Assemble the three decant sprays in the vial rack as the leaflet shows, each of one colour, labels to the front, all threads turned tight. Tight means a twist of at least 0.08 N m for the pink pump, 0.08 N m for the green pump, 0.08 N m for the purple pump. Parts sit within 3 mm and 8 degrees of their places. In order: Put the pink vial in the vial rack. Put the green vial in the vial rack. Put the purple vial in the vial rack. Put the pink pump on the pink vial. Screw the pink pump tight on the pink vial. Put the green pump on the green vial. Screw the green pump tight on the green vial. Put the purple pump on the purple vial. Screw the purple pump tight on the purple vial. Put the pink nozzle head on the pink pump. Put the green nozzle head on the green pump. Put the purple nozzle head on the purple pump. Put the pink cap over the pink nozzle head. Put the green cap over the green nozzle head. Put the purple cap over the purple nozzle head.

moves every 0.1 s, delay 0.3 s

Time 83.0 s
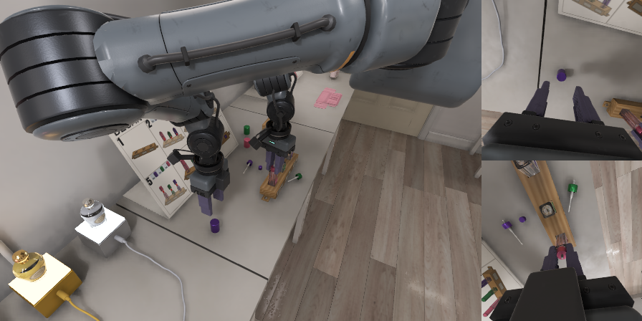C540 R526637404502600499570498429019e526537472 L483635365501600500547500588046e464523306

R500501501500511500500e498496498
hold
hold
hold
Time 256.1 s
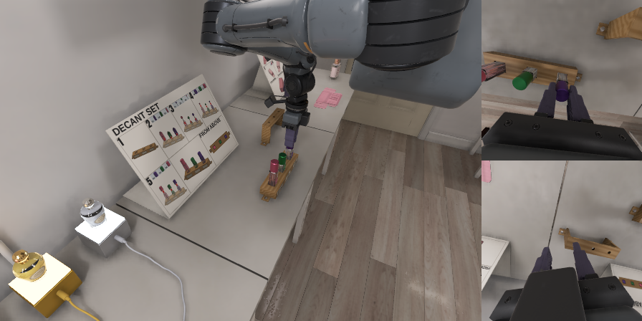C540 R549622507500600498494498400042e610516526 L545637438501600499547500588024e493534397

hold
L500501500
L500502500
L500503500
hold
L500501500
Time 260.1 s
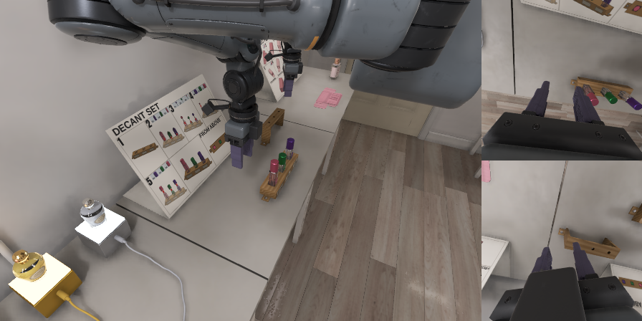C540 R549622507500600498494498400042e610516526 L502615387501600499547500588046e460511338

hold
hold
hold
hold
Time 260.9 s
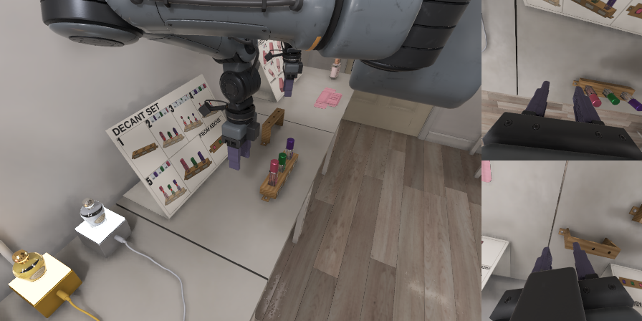C540 R549622507500600498494498400042e610516526 L501615386501600499547500588046e460511335

hold
hold
hold
hold
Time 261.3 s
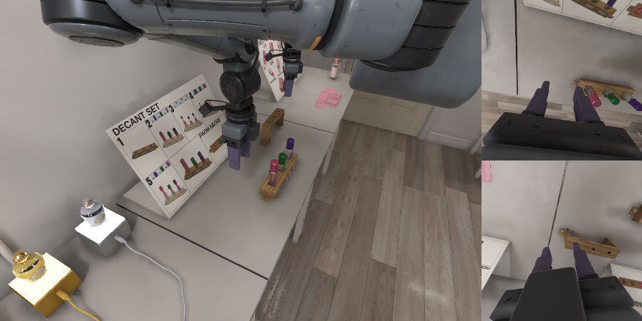C540 R549622507500600498494498400042e610516526 L501615386501600499547500588046e460511335

done
